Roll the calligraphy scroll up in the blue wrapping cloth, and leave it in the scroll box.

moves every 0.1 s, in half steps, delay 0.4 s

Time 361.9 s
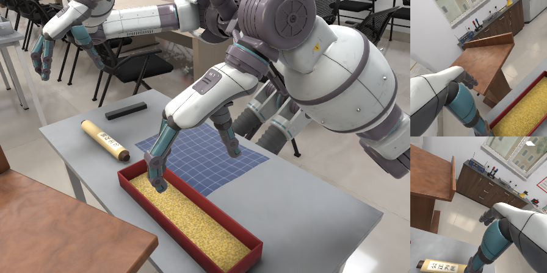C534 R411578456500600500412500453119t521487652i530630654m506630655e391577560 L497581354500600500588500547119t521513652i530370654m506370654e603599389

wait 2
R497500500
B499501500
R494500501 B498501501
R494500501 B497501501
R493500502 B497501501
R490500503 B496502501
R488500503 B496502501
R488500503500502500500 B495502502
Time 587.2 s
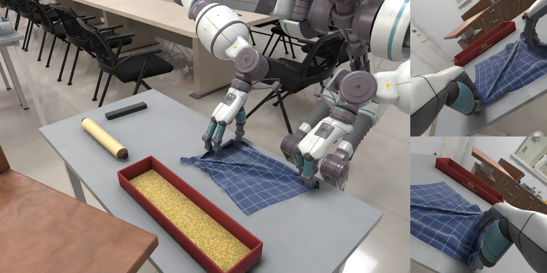C534 R517641455499600499424499435078t521509653i530607655m506607655e488544568 L568640411500600500576500565000t519451654i529437655m505440654e698562398

R488500513
R488500513e499494514
R488500516
R488498516
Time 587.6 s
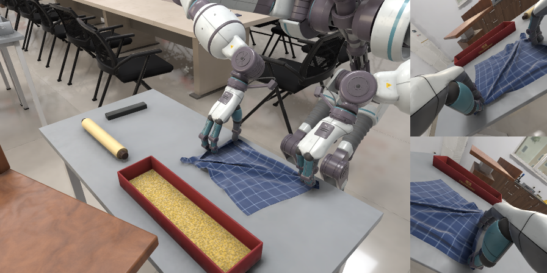C534 R515641458499600499424499435078t521509653i530607655m506607655e487545572 L568640411500600500576500565000t519451654i529437655m505440654e698562398

R489498514
R490500513
R488500513
R488500513
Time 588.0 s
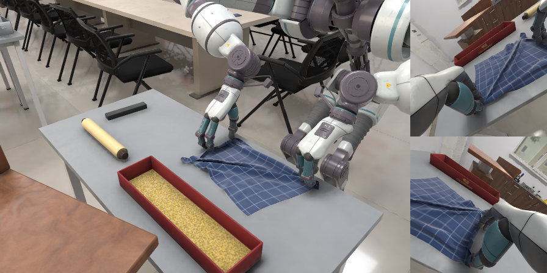C534 R512641461499600500424499435078t521509653i530607655m506607655e486544576 L568640411500600500576500565000t519451654i529437655m505440654e698562398

R489498514
R488498516
R486494515e500490520
R486488515
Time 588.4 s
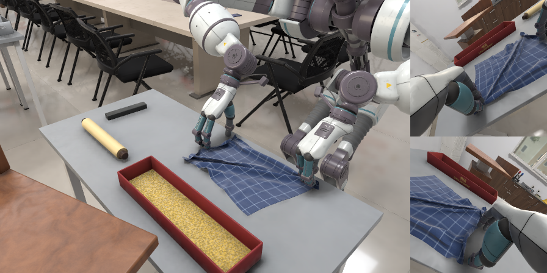C534 R509641464499600499424499435078t521509653i530607655m506607655e486545581 L568640411500600500576500565000t519451654i529437655m505440654e698562398

R488480516
R488476516
R489468512
R493464510
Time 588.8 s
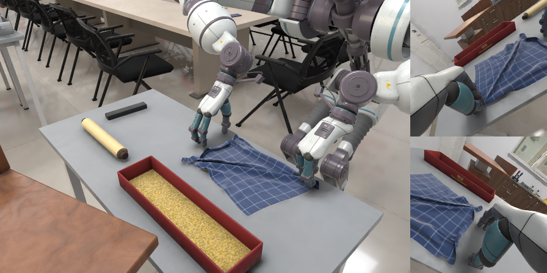C534 R506640467499600499424499435078t521509653i530607655m506607655e485543585 L568640411500600500576500565000t519451654i529437655m505440654e698562398

R495466506e505478516
R496472505e506480509
R498484503
hold
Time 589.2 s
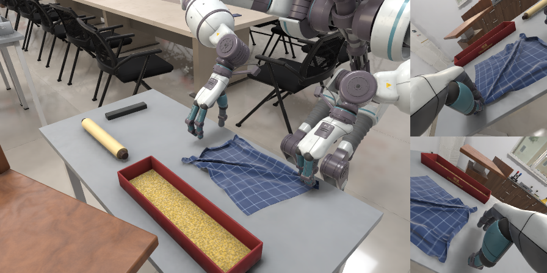C534 R504634470499600499424499435078t521509653i530607655m506607655e486542590 L568640412500600500576500565000t519451654i529437655m505440654e698562398

R500502500
hold
hold
hold
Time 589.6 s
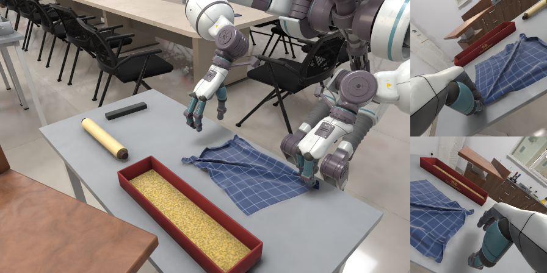C534 R504629471499600499424499435078t521509653i530607655m506607655e486538592 L568640411500600500576500565000t519451654i529437655m505440654e698562398

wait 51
R508500496500498500500t500503500i500499500m500498500
R517500491500496500500t500507500i500495500m500494500
R524502485500496500500t500510500i500492500m500491500
R526502482500496500500t500511500i500490500m500489500
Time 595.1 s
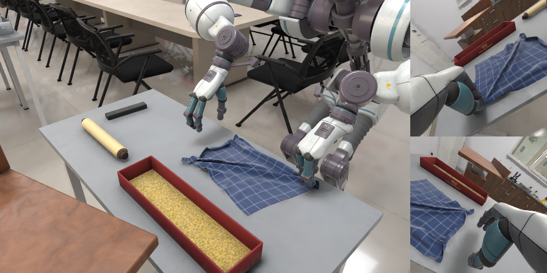C534 R504629471499600500424499435078t521509653i530607655m506607655e486538592 L568640411500600500576500565000t519451654i529437655m505440654e698562398

R530502480499494502500t500510500i500490500m500489500e503494472
R533500480499492502500t500509500i500490500m500489500
R534500478500492500500t500509500i500494500m500495500
R536502479500494500500t500502500i500494500m500495500
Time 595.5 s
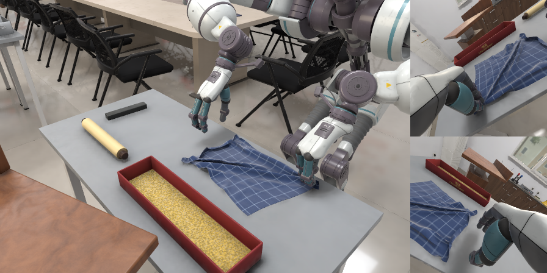C534 R507630469499600499425499433063t521517653i530601655m506600655e486539590 L568640411500600500576500565000t519451654i529437655m505440654e698562398

R536502479500494500500t500503500i500495500
R536500479500492500500t500502499i500496499e506494469
R537504481500492500500t501510498i500493498m500496499e506494469
R537510481500492500500t500501500i500499500m500499500e504500468
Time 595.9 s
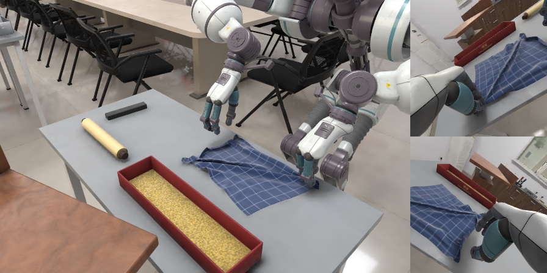C534 R516630464499600499429499429040t521528654i530589655m506588655e487538582 L568640411500600500576500565000t519451654i529437655m505440654e698562398

R535518481500492500500i500502501m500501500e503506470
R527524485500494500500
R518530493500496500500m500501500
R507524498498498499500
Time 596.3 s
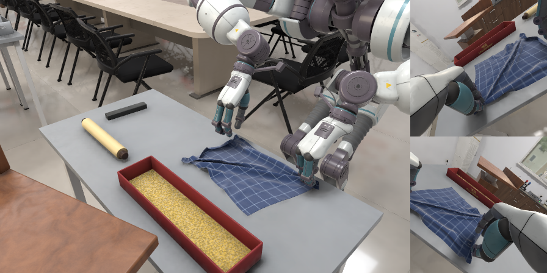C534 R523631460499600499433499426029t522534652i530582654m506584654e488537577 L568640411500600500576500565000t519451654i529437655m505440654e698562398

R503526502
R499522502
R500514500
hold
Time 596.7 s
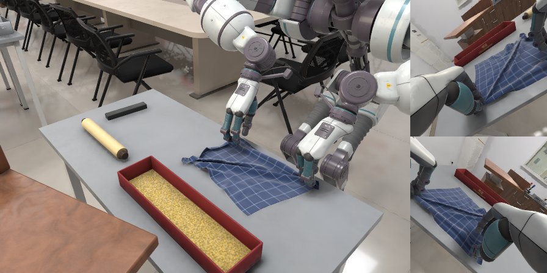C534 R528637457499600499436499423035t521531653i530585655m506586654e488541571 L568640411500600500576500565000t519451654i529437655m505440654e698563398

R500500500
hold
hold
hold
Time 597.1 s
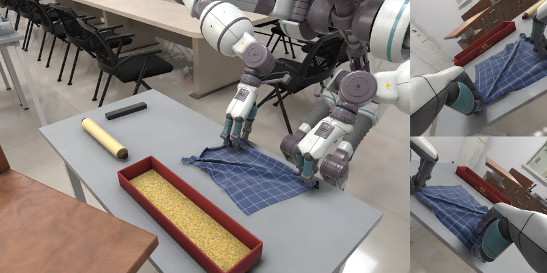C534 R528640457499600499436499423035t521531653i530585655m506586654e488543570 L568640411500600500576500565000t519451654i529437655m505440654e698563398

R500506497
R498510493
R498512496e502500491
R498512499
R498508499
R499510502
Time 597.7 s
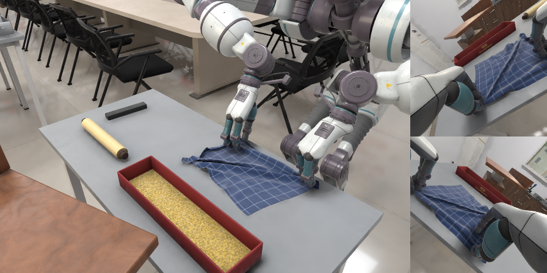C534 R528640457499600499436499423035t521531653i530585655m506586654e488544570 L568640411500600500576500565000t519451654i529437655m505440654e698563398

hold
hold
Rt500502500i500497500m500498500
Rt500504500i500494500m500495500
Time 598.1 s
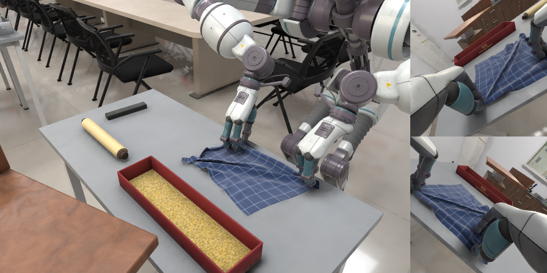C534 R527642457499600499436499423034t521531653i530586655m506586654e488544569 L568640412500600500576500565000t519451654i529437655m505440654e698562398

Ri500494500
Rt500505500i500494500m500495500
Rt500505500i500494500m500495500
Rt500505500i500494500m500495500
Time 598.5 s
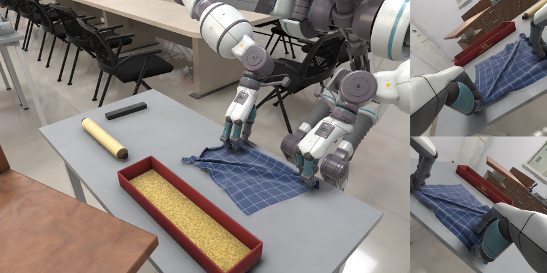C534 R527642457500600499436499423033t521531653i530584655m506585654e488544569 L568640412500600500576500565000t519451654i529437655m505440654e698562398

Rt500506500i500493500m500495500
Rt500507500i500493500m500495500
Rt500508499i500493499m500495500
Rt500510499i500493499m500495500
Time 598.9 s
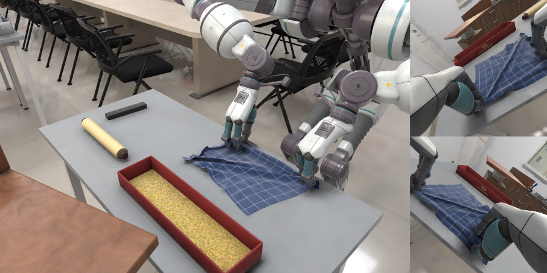C534 R528641457500600499436499423024t521532654i530576655m506578655e488544569 L568640412500600500576500565000t519451654i529437655m505440654e698562398

Rt500510499i500494500m500495500
Ri500495500m500495500
Rt500509499i500495499m500495500
Rt501509499m500494500
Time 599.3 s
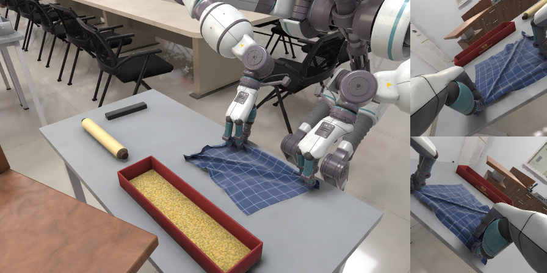C534 R528641457500600499436499423012t521536654i530566655m506571655e488544569 L568640412500600500576500565000t519451654i529437655m505440654e698562398

Rt501509499m500494499
Rt501509499m500496500
Rt501510499m500498500
Rt501507499
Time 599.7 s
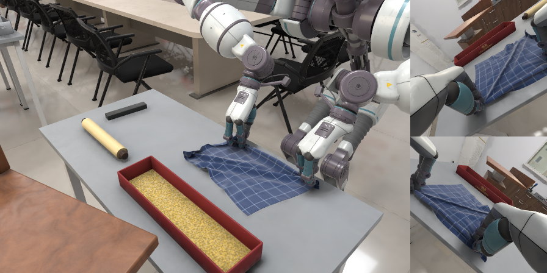C534 R528641457500600499436499423000t521542654i530561654m506564655e488544569 L568640412500600500576500565000t519451654i529437655m505440654e698562398

Rt502516495i499492497m500496498
Rt503527490i499485494m501493496
Rt504534486i499479491m501491495
hold
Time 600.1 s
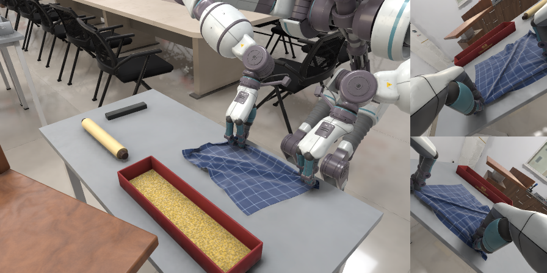C534 R528641457500600499436499423000t521544655i530562655m506561655e488544569 L568640412500600500576500565000t519451654i529437655m505440654e698562398

hold
R497512500
hold
hold
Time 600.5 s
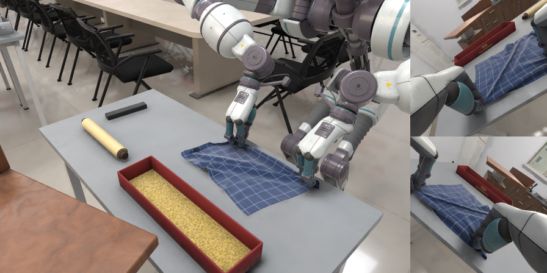C534 R528641457500600499436499423000t520546654i528561654m505559654e488544569 L568640412500600500576500565000t519451654i529437655m505440654e698562398

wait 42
R494500501 L497490498
R493488500 L494480498
R491474498499502502500 L492472497
R491464498 L492468497
R490458497500504500500e507472508 L492464494
R486458495e508468506 L489462492
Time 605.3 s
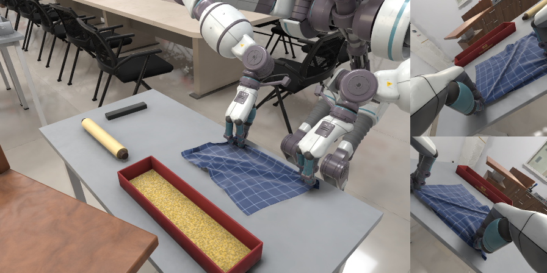C534 R527640457499600499436499423000t520546654i528562654m505559654e488543570 L567638411500600500576500565000t519451654i529437655m505440654e698561398

R486460492502504501500 L486462489
R481456488500504500500 L481460488
R478462489500504500500 L480464487
R472460484500504500500 L473460482
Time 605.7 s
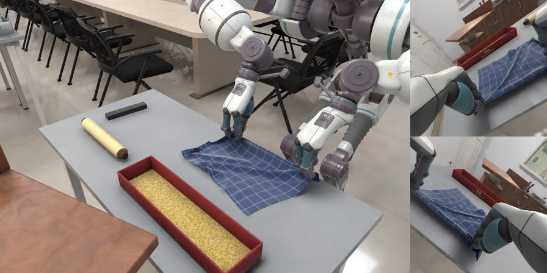C534 R525632456499600499434499425000t520546654i528562654m505559654e489538572 L566631410500600500576500565000t519451654i529437655m505440654e697559398

R471460478501506498500e508476496 L467460480e477488497
R469460474501506498500e509476492 L465460476
R468460473502506501500e509480492 L462460474
R464462475500506500500e509484492 L461458473
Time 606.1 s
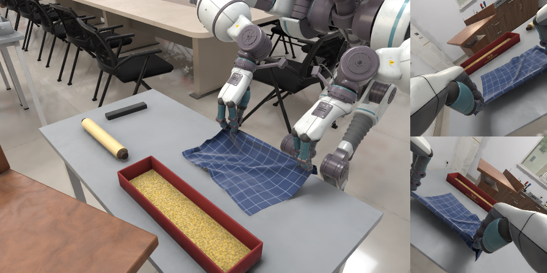C534 R520623453499600499432499427000t520546654i528562654m505559654e490534573 L561622407500600500576500564000t519451654i529437655m505440654e694554398

R462462474500506500500 L461460473
R463458472500506500500 L459454471
R465460473500508500500 L463458472
R464460475500508500500 L465460473
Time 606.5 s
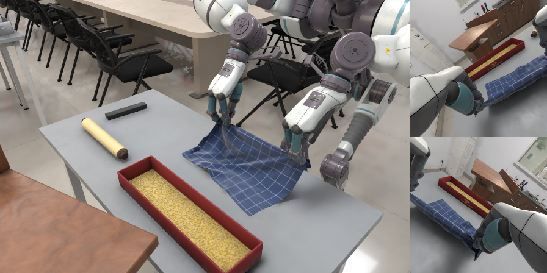C534 R513615448500600500429500430000t520546654i528562654m505559654e492530571 L553613402501600501576499565000t519451654i529437655m505440654e687552397

R465460473500506500500e509482484 L463460472499500502500
R466460472499506502500 L465458471e469484501
R466460472499506502500 L465460471e469488501
R467466475500506500500 L467466470e469490501
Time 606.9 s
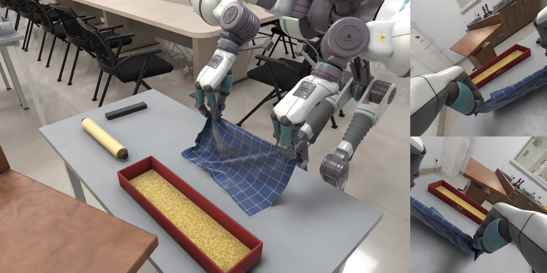C534 R506607442500600500425500433000t520546654i528562654m505559654e493528569 L546605396501600500576499565000t519451654i529437655m505440654e682548397

R466464472499506502500 L465464471
R469466471499506502500 L468466473
R469472474500506500500 L469470474
R469474474500506500500 L471472473
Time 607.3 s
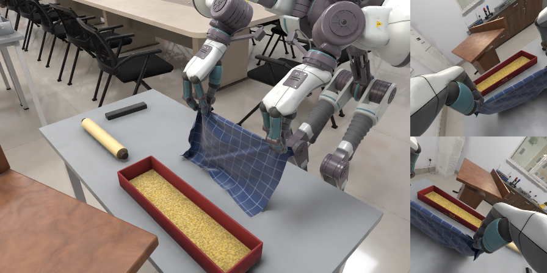C534 R499599436500600500423501437000t520546654i528562654m505559654e495525566 L538596390500600500576500565000t519451654i529437655m505440654e675544397

R469478474499504502500e510494477 L471476473
R471482475499504502500 L472478474
R474482478 L474482478
R477484477499502502500 L477484477
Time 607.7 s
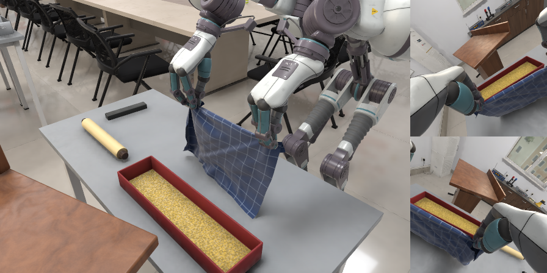C534 R491591430500600501419501441000t520546654i528562654m505559654e497524560 L530589383500600500576500564000t519451654i529437655m505440654e666540398

R479486481499502502500 L480488480e479502501
R484490485500504500500 L484490485
R490494493 L492496491
hold
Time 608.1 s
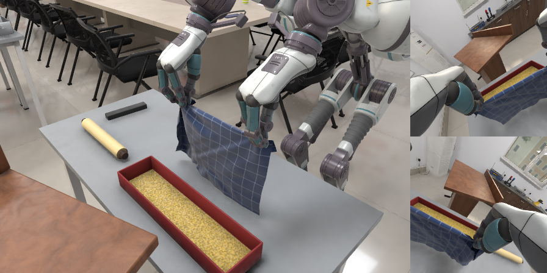C534 R486587425500600500418500442000t520546654i528562654m505559654e498524557 L525585378500600500576500564000t519451654i529437655m505440654e662539399

R499498502
hold
hold
hold
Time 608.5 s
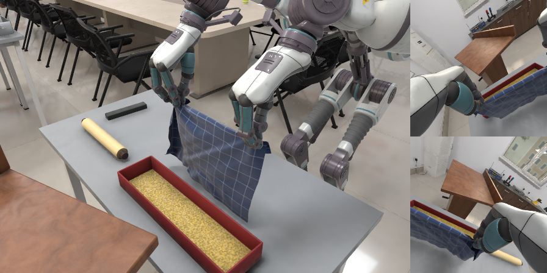C534 R483586422500600500417500444000t520546654i528562654m505559654e499524554 L523583375500600500576500565000t519451654i529437655m505440654e658538399

hold
hold
hold
hold
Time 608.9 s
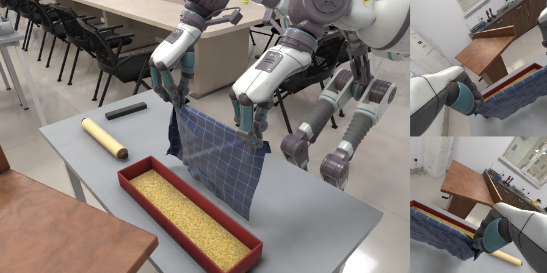C534 R483586423500600500417500444000t520546654i528562654m505559654e499524554 L523583376500600500576500565000t519451654i529437655m505440654e658538399

hold
hold
hold
hold
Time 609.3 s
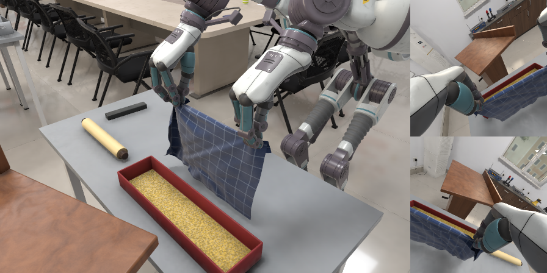C534 R483586423500600500417500444000t520546654i528562654m505559654e499524554 L523583376500600500576500565000t519451654i529437655m505440654e658538399

hold
hold
hold
hold
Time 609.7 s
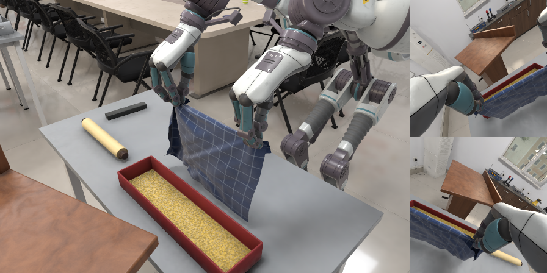C534 R483586423500600500417500444000t520546654i528562654m505559654e499524554 L523583376500600500576500565000t519451654i529437655m505440654e658538399

hold
hold
hold
hold
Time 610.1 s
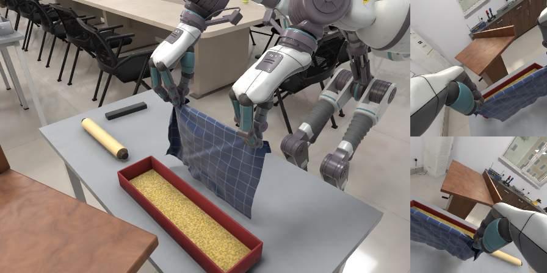C534 R483586423500600500417500444000t520546654i528562654m505559654e499524554 L523583375500600500576500565000t519451654i529437655m505440654e658538399

hold
hold
hold
hold
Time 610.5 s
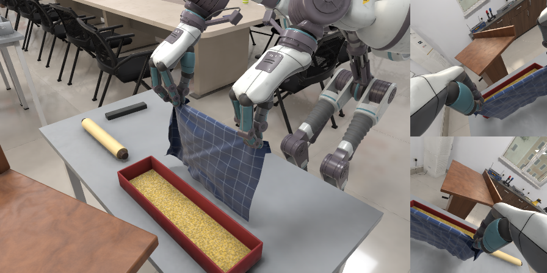C534 R483586423500600500417500444000t520546654i528562654m505559654e499524554 L523583376500600500576500565000t519451654i529437655m505440654e658538399

hold
hold
hold
hold
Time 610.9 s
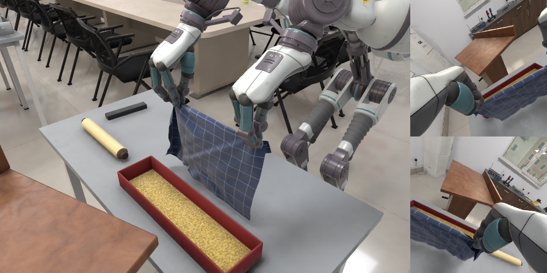C534 R483586423500600500417500444000t520546654i528562654m505559654e499524554 L523583376500600500576500565000t519451654i529437655m505440654e658538399

hold
hold
hold
hold
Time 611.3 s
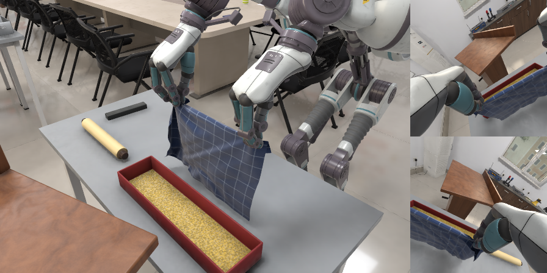C534 R483586423500600500417500444000t520546654i528562654m505559654e499524554 L523583376500600500576500565000t519451654i529437655m505440654e658538399

hold
hold
hold
hold
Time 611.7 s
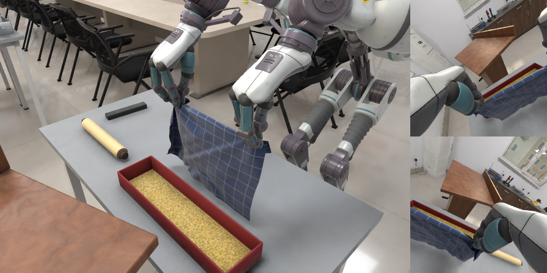C534 R483586423500600500417500444000t520546654i528562654m505559654e499524554 L523583376500600500576500565000t519451654i529437655m505440654e658538399

hold
hold
hold
hold
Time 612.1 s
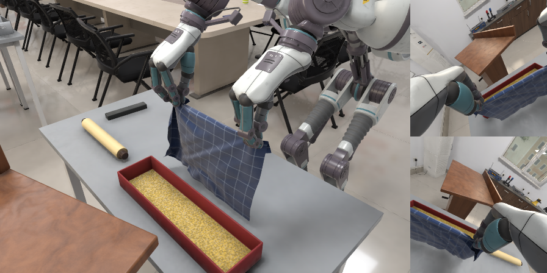C534 R483586423500600500417500444000t520546654i528562654m505559654e499524554 L523583376500600500576500565000t519451654i529437655m505440654e658538399

hold
hold
hold
hold
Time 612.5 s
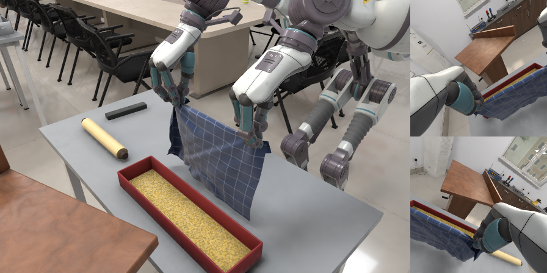C534 R483586423500600500417500444000t520546654i528562654m505559654e499524554 L523583376500600500576500565000t519451654i529437655m505440654e658538399

hold
hold
hold
hold
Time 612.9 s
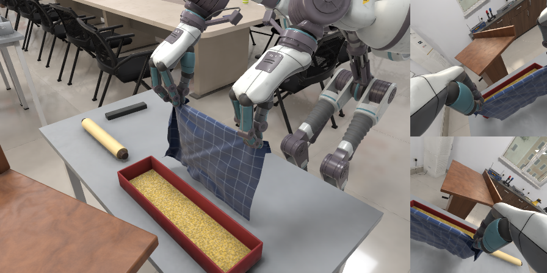C534 R483586423500600500417500444000t520546654i528562654m505559654e499524554 L523583376500600500576500565000t519451654i529437655m505440654e658538399

hold
hold
hold
hold
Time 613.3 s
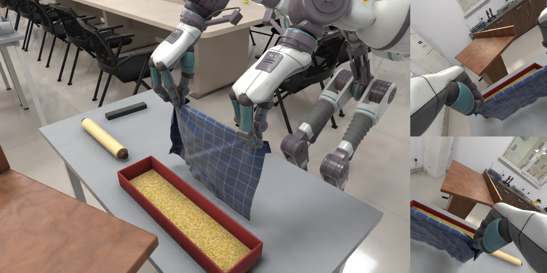C534 R483586423500600500417500444000t520546654i528562654m505559654e499524554 L523583376500600500576500565000t519451654i529437655m505440654e658538399

hold
hold
hold
hold
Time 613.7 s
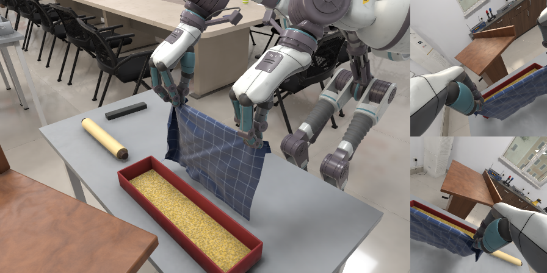C534 R483586423500600500417500444000t520546654i528562654m505559654e499524554 L523583376500600500576500565000t519451654i529437655m505440654e658538399

hold
hold
hold
hold
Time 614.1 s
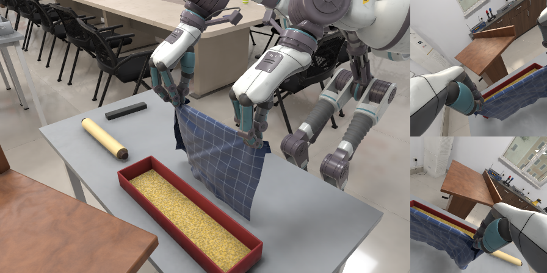C534 R483586423500600500417500444000t520546654i528562654m505559654e499524554 L523583376500600500576500565000t519451654i529437655m505440654e658538399

hold
hold
hold
hold
